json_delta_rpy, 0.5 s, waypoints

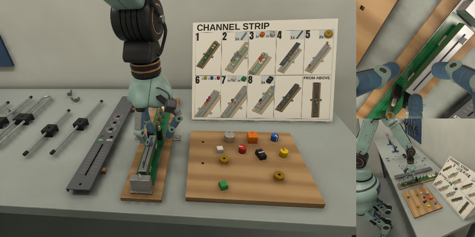R 362 -2 75, -2 -3 -100, -41 91 -2, 41, tips 0 -29 147, 25 15 146, -25 14 146. Base. Camera -7 -226 404, 76 34 -56, 38 -92 -5

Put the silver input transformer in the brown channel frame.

{"arm": {"position": {"x": 115.8, "y": -140.7, "z": -14.0}, "rotation": {"roll": 1.9, "pitch": -0.9, "yaw": 21.3}, "thumb": {"thumb_x": 0.0, "thumb_y": 0.5, "thumb_z": 0.0}, "index": {"index_x": -0.6, "index_y": 0.0, "index_z": -0.1}, "middle": {"middle_x": -0.1, "middle_y": 0.0, "middle_z": -0.1}}}
